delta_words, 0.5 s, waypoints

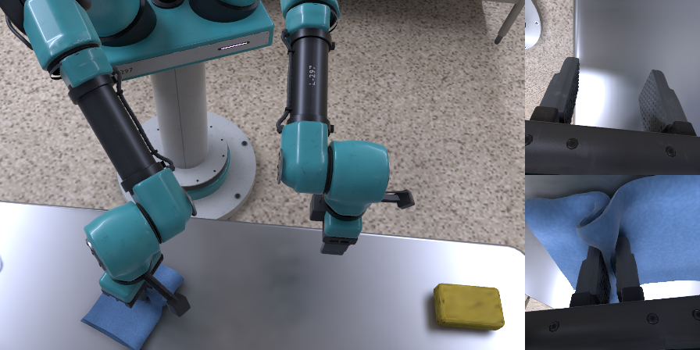R -153 869 303, 0 100 0, -45 0 -89, 10. L 172 803 387, 0 100 0, -6 0 -100, 59. Camera 1795, 6 85 52, 100 -7 0

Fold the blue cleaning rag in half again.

R down 10 tipaway 0 open 15 L down 1 away 1
